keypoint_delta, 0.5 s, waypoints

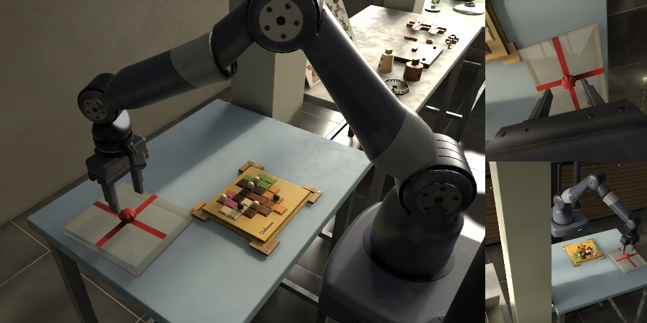R -234 567 634, 0 100 0, -52 0 -85, 58. Base. Camera 660, 0 60 80, 100 0 0

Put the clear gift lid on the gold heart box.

R494500498500501500500501500 B500500500
